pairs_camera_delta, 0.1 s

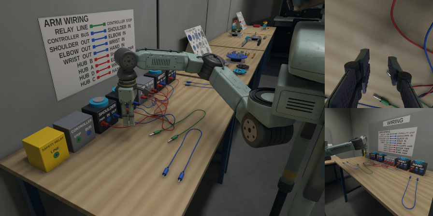R -130 45 891, 0 89 46, 10 -46 88, 30. Base. Camera 547, 0 -89 -46

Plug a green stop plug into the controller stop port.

position x=+37 y=-4 z=+16 rotation rx=+0.0 ry=-17.6 rz=-9.1
